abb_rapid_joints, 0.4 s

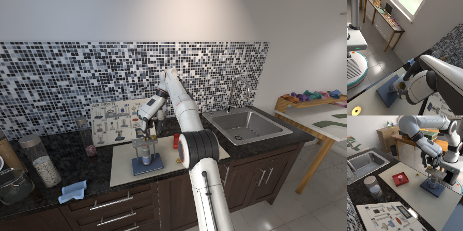R joints 1 41 40 -29 153 -172, 639 100 199, 0 0 -100, -47 88 0, 19, tips 22 38 177, 21 95 178, 9 62 100, -15 57 90, -31 56 81. Torso joints 430. Camera 31 136 618, 86 -20 -46, -23 -97 0
MoveAbsJ [0.8,40.7,39.7,-28.6,152.8,-172.0], vmax, fine, tool0;
g_MoveTo 19.1;
Set_thumb [21.8,38.0,176.9];
Set_index [21.2,95.1,178.3];
Set_middle [8.9,61.8,99.7];
Set_ring [-14.6,57.3,89.8];
Set_little [-30.9,56.0,80.5];
Set_torso [430.0];

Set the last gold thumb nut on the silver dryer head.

MoveAbsJ [0.7,41.2,37.8,-30.9,155.9,-173.7], vmax, fine, tool0;
g_MoveTo 18.8;
Set_thumb [21.6,38.2,176.9];
Set_index [21.0,94.3,178.1];
Set_middle [8.8,61.7,104.9];
Set_ring [-14.6,57.4,92.6];
Set_little [-30.2,56.3,83.4];
